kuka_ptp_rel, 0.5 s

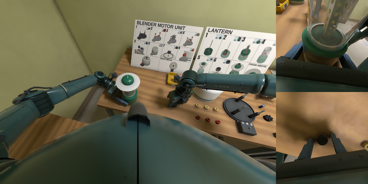R joints 72 50 -102 109 -111 70 -136, 391 -210 18, 0 0 -100, 35 -94 0, 51. L joints 51 27 -78 57 135 -75 71, 434 47 27, -38 -84 -38, -91 41 0, 91. Torso joints 415. Base. Head 0 55. Camera 101 0 552, 57 0 -82, 0 -100 0

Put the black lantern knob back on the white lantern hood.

R: PTP_REL {A1 -0.27, A2 0.13, A3 -0.18, A4 -0.09, A5 -0.26, A6 -0.33, A7 -0.49}
R: GRIP(11.0)
L: GRIP(81.6)
